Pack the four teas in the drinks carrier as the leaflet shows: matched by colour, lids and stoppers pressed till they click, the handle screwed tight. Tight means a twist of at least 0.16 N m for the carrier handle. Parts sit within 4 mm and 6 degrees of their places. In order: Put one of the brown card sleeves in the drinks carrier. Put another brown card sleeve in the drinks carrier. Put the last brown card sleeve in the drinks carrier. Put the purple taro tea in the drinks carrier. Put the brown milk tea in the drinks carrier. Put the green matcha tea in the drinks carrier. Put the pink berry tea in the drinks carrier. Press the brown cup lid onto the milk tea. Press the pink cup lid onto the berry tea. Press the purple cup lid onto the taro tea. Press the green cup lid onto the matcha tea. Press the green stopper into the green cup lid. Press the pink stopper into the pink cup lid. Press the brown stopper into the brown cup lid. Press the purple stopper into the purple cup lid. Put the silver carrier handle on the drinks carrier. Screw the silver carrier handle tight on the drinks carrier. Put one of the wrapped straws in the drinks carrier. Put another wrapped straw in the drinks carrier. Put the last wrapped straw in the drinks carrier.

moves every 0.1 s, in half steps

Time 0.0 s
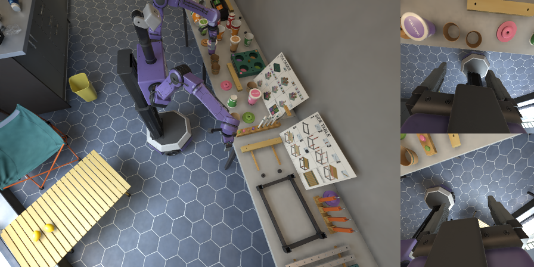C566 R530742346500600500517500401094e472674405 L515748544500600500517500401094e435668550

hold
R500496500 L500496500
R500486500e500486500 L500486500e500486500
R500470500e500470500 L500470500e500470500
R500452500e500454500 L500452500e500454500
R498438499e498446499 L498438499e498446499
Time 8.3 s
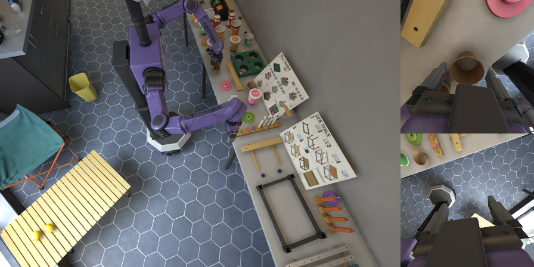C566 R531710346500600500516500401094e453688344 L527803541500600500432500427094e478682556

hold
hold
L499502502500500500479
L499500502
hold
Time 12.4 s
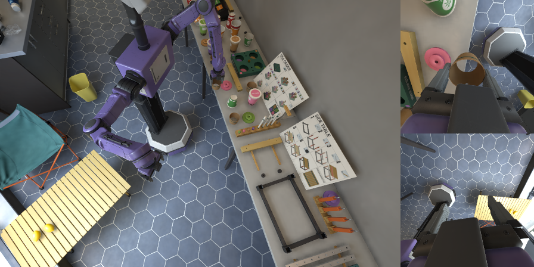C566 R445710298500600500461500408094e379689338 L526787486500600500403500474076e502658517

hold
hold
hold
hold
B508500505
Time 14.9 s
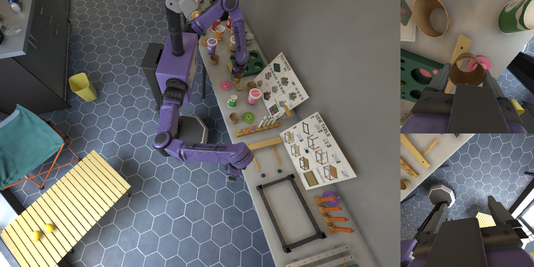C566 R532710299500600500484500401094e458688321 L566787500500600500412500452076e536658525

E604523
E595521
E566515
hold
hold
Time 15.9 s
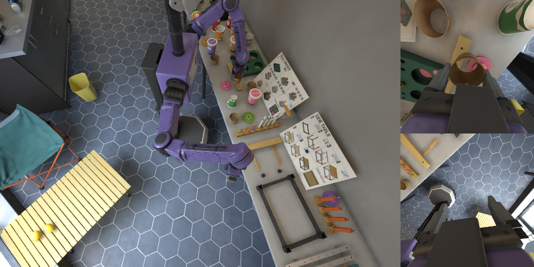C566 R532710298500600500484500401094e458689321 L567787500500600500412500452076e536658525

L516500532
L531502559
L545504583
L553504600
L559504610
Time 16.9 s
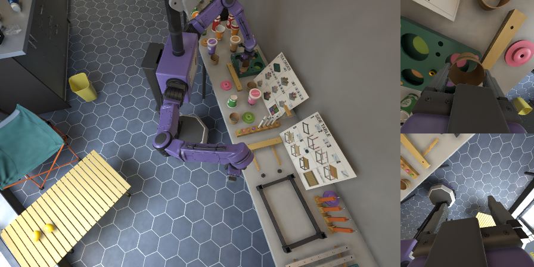C566 R532710298500600500484500401094e458689321 L585789534499600500412499452076e534669549

L534518566
L521514540
hold
hold
hold
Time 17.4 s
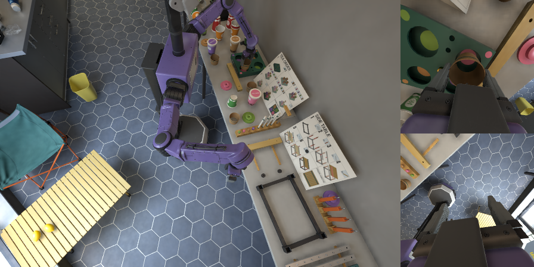C566 R532710298500600500484500401094e458689321 L589791542500600500412500452076e534674554

hold
hold
L496518500
L494534499
L494552499
L496560500
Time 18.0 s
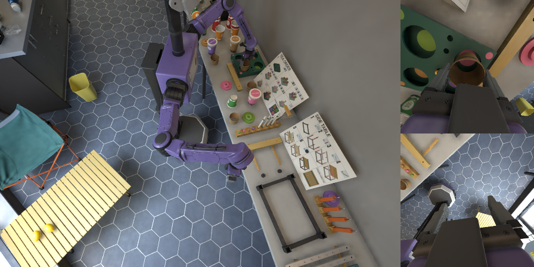C566 R532710298500600500484500401094e458689321 L588795542499600500412500452076e535676553

L498556499
L498546499500500500518
L500528500
hold
hold
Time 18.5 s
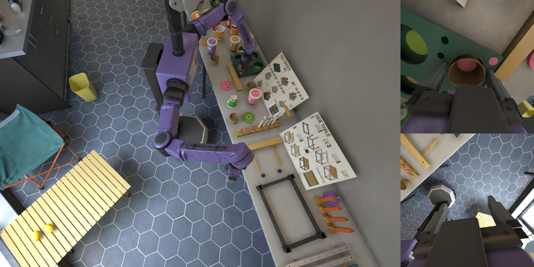C566 R532710299500600500484500401094e458689321 L588804542499600500412499452094e539682552

hold
hold
L500480500
L499456497
L503432483498492499500
L506422465495484497500
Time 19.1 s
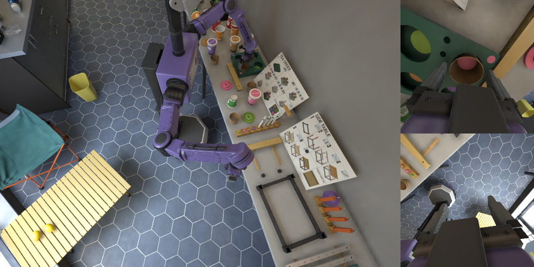C566 R532710299500600500484500401094e458689321 L588799541500600500413500452094e537678552

L512430438491472495500
L518446416490462494500
L520462401489456491500e508464454
L522468393487452490500
L523472391488452489500
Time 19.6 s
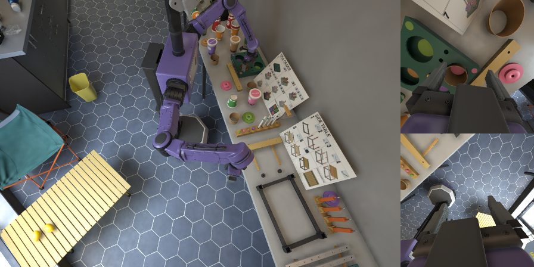C566 R532710298500600500484500401094e458689321 L592788526506600494427500432094e536669545

L523472391488452489500
L525472392489452487500
L524472394489450487500
L524474394492452486500
L523484400492454486500
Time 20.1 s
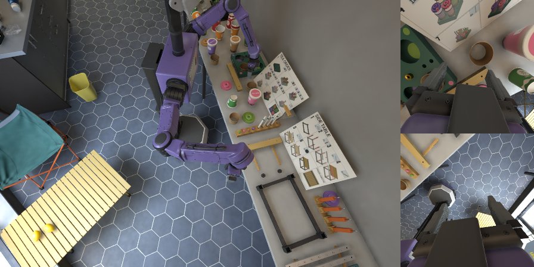C566 R532710298500600500484500401094e458689321 L596783506516598491451500413094e539662528

L517518418495462488500
L513552441496472491500
L507572467
L504572484
L502552497
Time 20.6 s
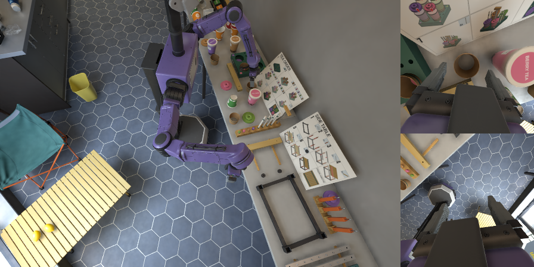C566 R532710298500600500484500401094e458689321 L599789493524597493471500404094e543667512

hold
hold
hold
hold
hold
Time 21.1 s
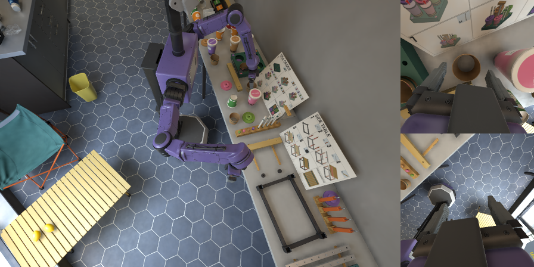C566 R532710298500600500484500401094e458689321 L599794493524597493471500404094e544669511

L499514502
L497526501
L497538501
L497542501
L500542500
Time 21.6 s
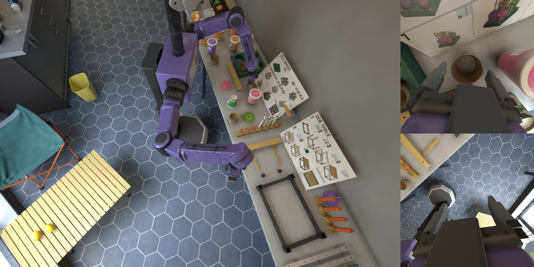C566 R532710298500600500484500401094e458689321 L599800493524597493471500404094e546673510

L499540502
L497528501
hold
L498506499
L500502500500500500479
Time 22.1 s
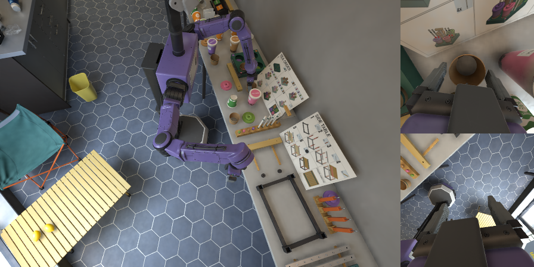C566 R532710298500600500484500401094e458689321 L599804493524597493471500404094e548677509

hold
hold
hold
L500498500
L500484500
L500468500
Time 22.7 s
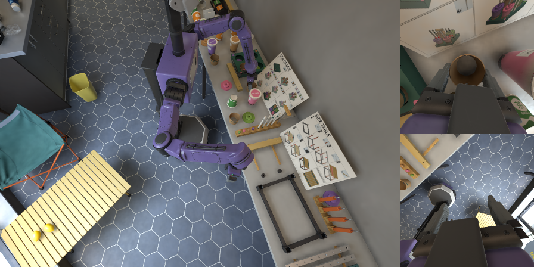C566 R532710298500600500484500401094e458689321 L599803493524597493471500404076e548677509

L500442500
L500424500
L500424500
L500436500
L500460500
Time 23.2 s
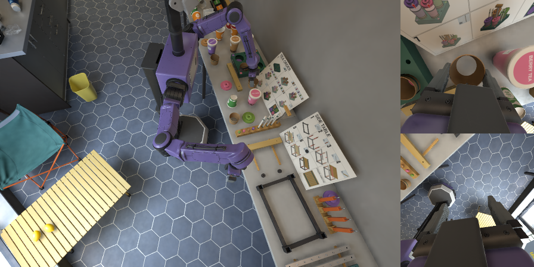C566 R532710298500600500484500401094e458689321 L599790493525597493471500404076e543667512

hold
hold
hold
hold
L504484514
L510468527
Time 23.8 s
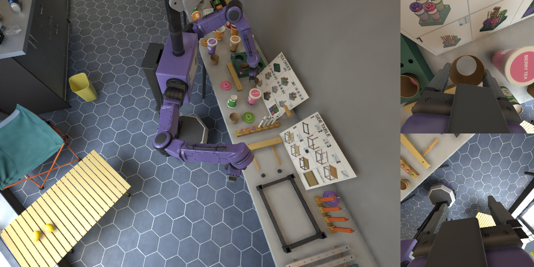C566 R532710298500600500484500401094e458689321 L599788493524597493471500404076e542665512

L518446549
L524428567
L529412581
L532406590e460466590
L533406595e458474589
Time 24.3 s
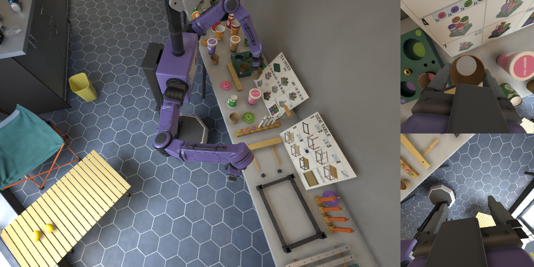C566 R532710298500600500484500401094e458689321 L604774506524597492471500404076e536659525

L535408601e460482586
L537414604e462492578
L538422607
L538450603
L535482596
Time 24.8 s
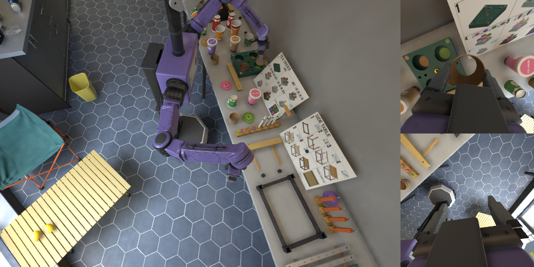C566 R532710299500600500484500401094e458689321 L611758526524597492471500404076e530657541

L532530590
L529570581
L526600575
L525616569
L522620563
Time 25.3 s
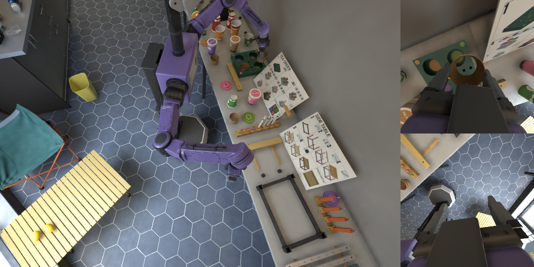C566 R532710298500600500484500401094e458689321 L617770542523597492471499404076e535669548

L520618558
L515602546
L510580531
L506550517
hold
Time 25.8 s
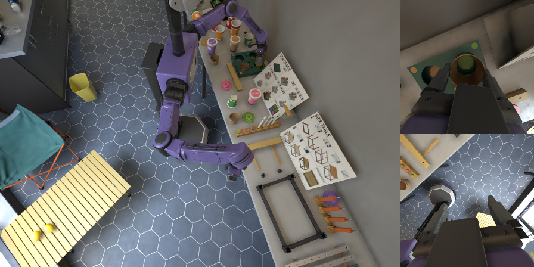C566 R532710299500600500484500401094e458689321 L620789550524597492471500404076e540684551

hold
hold
hold
hold
L499518497
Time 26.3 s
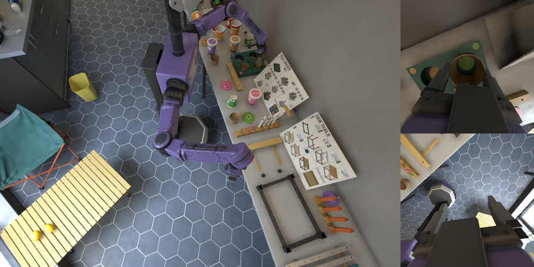C566 R532710299500600500484500401094e458689321 L620790551524597493471500404076e540685551

L499536497
L499554497
L500562500
L500558500
L500546500501500498518
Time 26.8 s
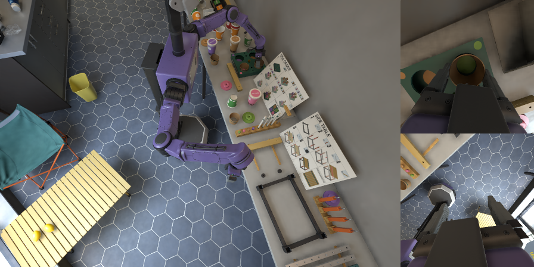C566 R532710299500600500484500401094e458689321 L620800550524597492471500404076e543692549

L500528500
hold
hold
L500502500
hold
hold
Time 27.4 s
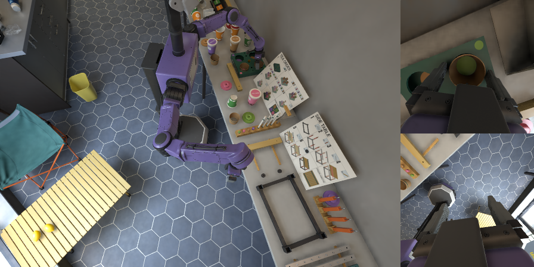C566 R532710298500600500484500401094e458689321 L620803550524597493471500404094e543695549

hold
L500480500
L498458496
L493430484
L484416468499500502500
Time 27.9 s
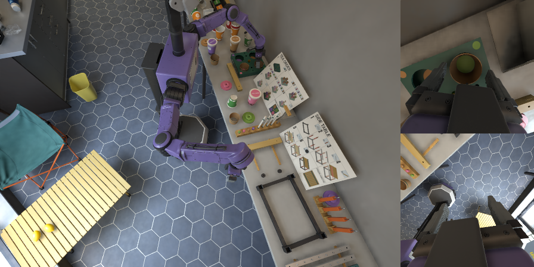C566 R532710299500600500484500401094e458689321 L620798550525597493471500404094e542690549

L471418435500500504500e483414486
L456434403500500507500
L445454383502500508500
L441468374502500508500
L438474370502500508500
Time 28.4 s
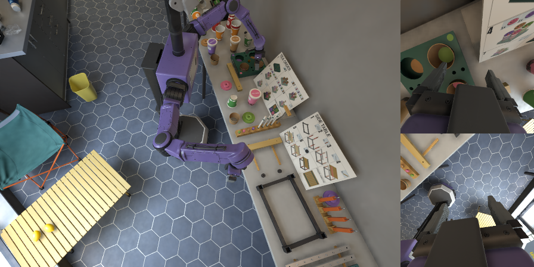C566 R532710298500600500484500401094e458689321 L611785529521598493471500404094e540673542

R502500501 L437476369502500508500
L434478370502500508500
L435480368502500508500
L437480369502500508500
R498500499 L439480366502500508500
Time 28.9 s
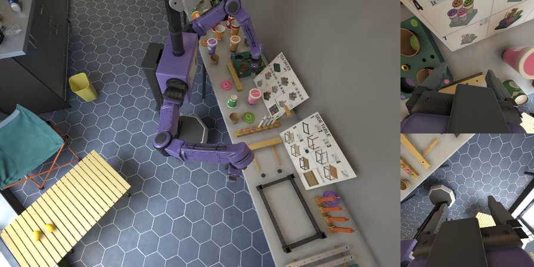C566 R532710299500600500484500401094e459688321 L599781503517599495472500404094e539662523

L438482367502500508500
L437484365502500508500
L436490366502500508500
L436494366502500508500
L436500366501500510500
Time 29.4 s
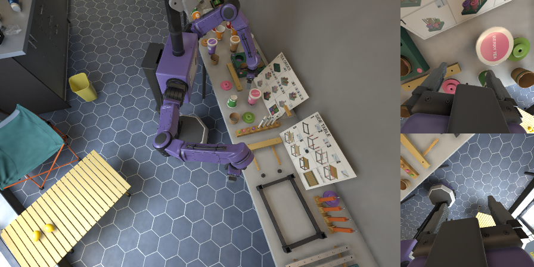C566 R532710298500600500484500401094e458689321 L587778476512599497472501404094e535657504

L436502366501500510500
L438506367
L438510367500502507500e480518422
L438520367500502507500e490528430
L437530369502500508500e502542441
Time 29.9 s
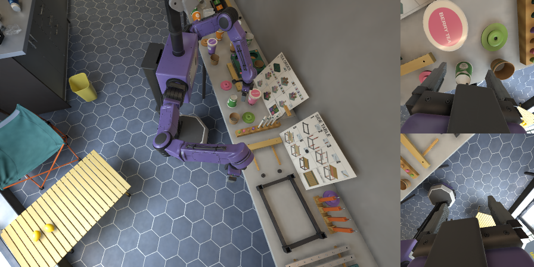C566 R532710298500600500484500401094e458689321 L574780450506600498471500404094e531659487

L440538371502500508500e513552450
L441546374500500507500e519564455
L443554378500500507500e524576458
L447558387e526586462
L455554405500500504500e522580469
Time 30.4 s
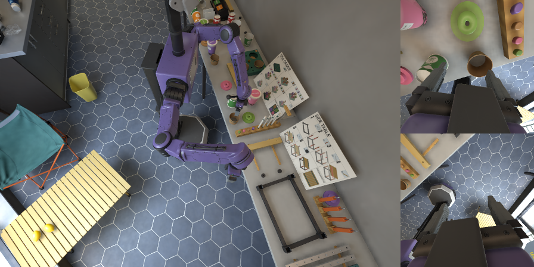C566 R532710298500600500484500401094e458689321 L563790426501600500471501404094e535672477

L467544428e517568478
L481528457499500502500
hold
hold
hold
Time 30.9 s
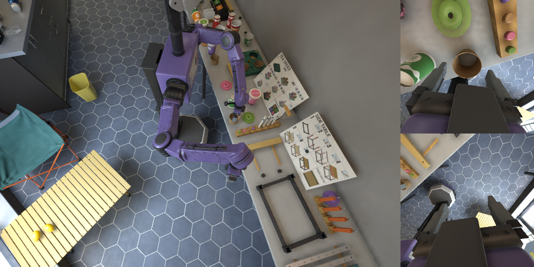C566 R532710298500600500484500401094e458689321 L560795419500600500471500404094e537681474

hold
hold
L497512501e507512504
L497524501e514524508
L496538502e518538508
L499544502e519542511
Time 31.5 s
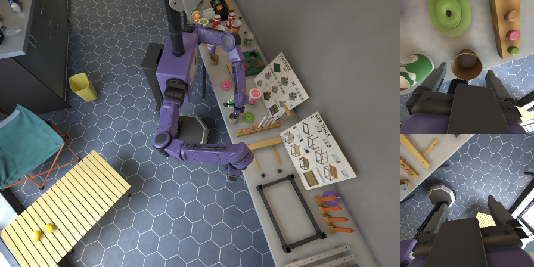C566 R532710298500600500484500401094e458689321 L559799419500600500471500404094e538684475

L501544503e517544507
L500540500e513540505
L500528500
hold
hold
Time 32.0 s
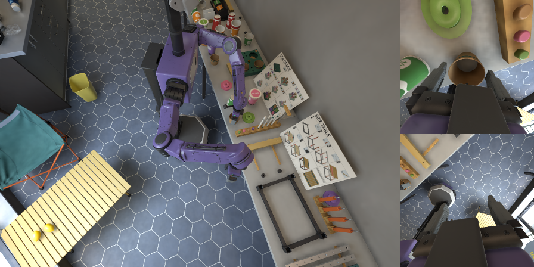C566 R532710298500600500484500401094e458689321 L559805419500600500471500404094e541691476

L499502502500500500479
L499500502
hold
hold
L500496500
L500482500500500500497e504492509
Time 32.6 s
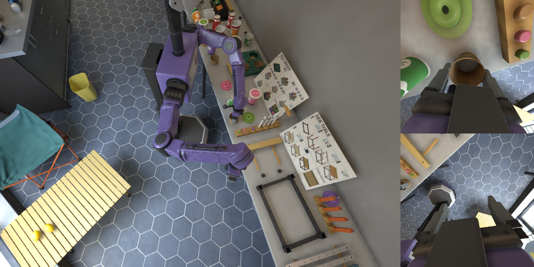C566 R532710298500600500484500401094e458689321 L559805419500600500471500404076e541691476

L500466500e509484521
L500454500e513480530
L502450501e514482531
L502462501e511488525
hold
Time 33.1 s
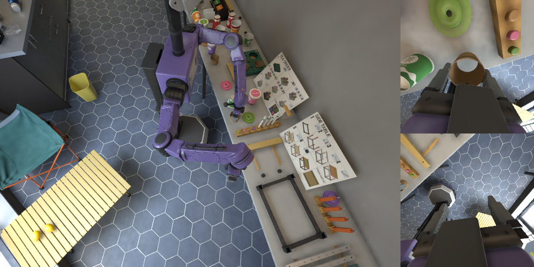C566 R532710298500600500484500401094e458689321 L559797419500600500471500404076e543688481

hold
hold
hold
hold
L501484514
L504466530
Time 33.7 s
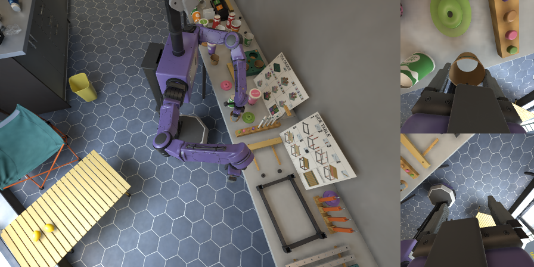C566 R532710298500600500484500401094e458689321 L559796419500600500471500404076e543687482

L508438555
L510416575
L513404595e500414597
L513404606e496418608
L515426622e493432616
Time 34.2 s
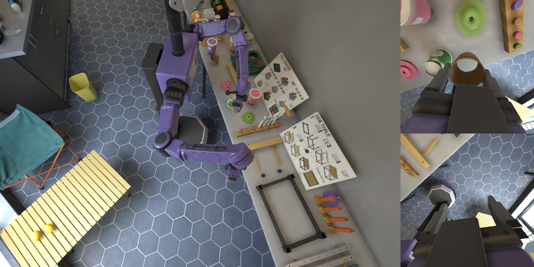C566 R532710298500600500484500401094e458689321 L562781433500600500471500404076e544672496

L517452634e491448620
L519476644e490464621
L518490649e488476622
L519498652e483484622
L518502653e477492621
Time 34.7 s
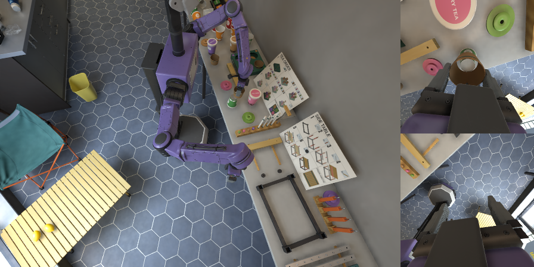C566 R532710298500600500484500401094e458689321 L566774461500600499471499404076e541665520

L518506653e473498620
L518510653e466506619
L518512653e461512616
L520514654e456518613
L518514653e451522610
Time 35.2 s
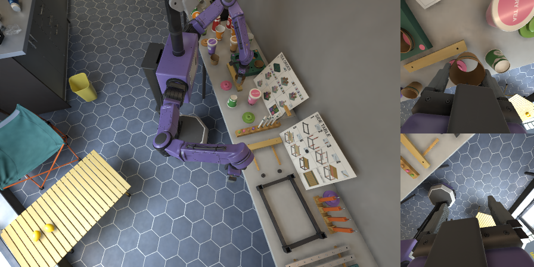C566 R532710298500600500484500401094e458689321 L570776491500600499471499404076e535666544

L519514652e447530605
L518516653
L518516653
L518516653e435538585
L521516653e437544577
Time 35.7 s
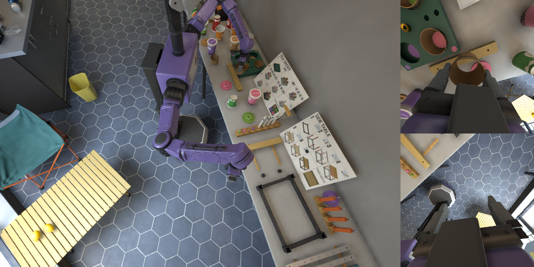C566 R532710298500600500484500401094e458689321 L574778520500600499471499404076e523672564

L520516654e436548572
L520516654e443548559
L520516654e445548552
L518518653e456548541
L517530648e468548532
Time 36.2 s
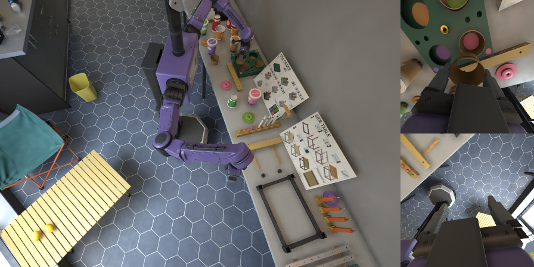C566 R532710299500600500484500401094e458689321 L578781550500600499471499404076e512682576

L515542638e482550524
L511552610e497546514
L507554580
R500500500 L504540549
hold
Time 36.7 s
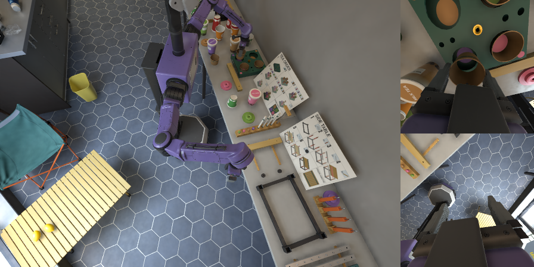C566 R532710299500600500484500401094e458689321 L580790570499600499471499404076e510690579

hold
hold
hold
hold
L500518500
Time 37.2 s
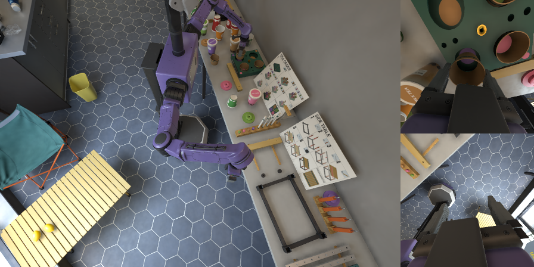C566 R532710299500600500484500401094e458689321 L581791571500600500471500404076e511690579

L501536498
L501554498
L501562498
L500558500
L500546500501500498518
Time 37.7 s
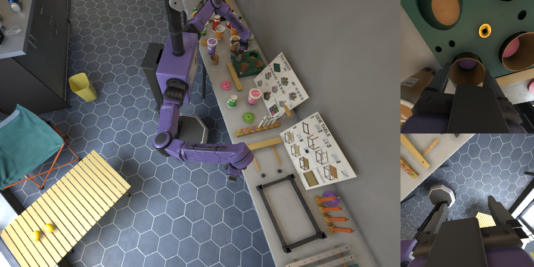C566 R532710299500600500484500401094e458689321 L581801571499600500471500404076e516692576

L499530502
L500514500
hold
hold
hold
L500482500
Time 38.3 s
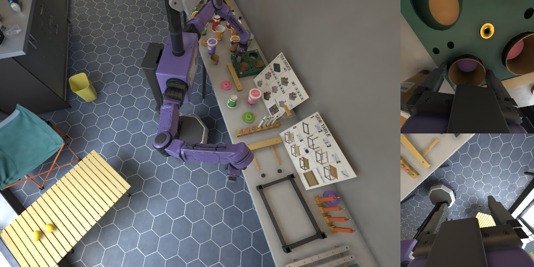C566 R532710299500600500484500401094e458689321 L581804571500600500471500404094e518693576

L497464501e473494515
L488442500498504499500e447494527
L477432500499508497500
L460446498498514496500e419502537
L448468493497518494500e431482525
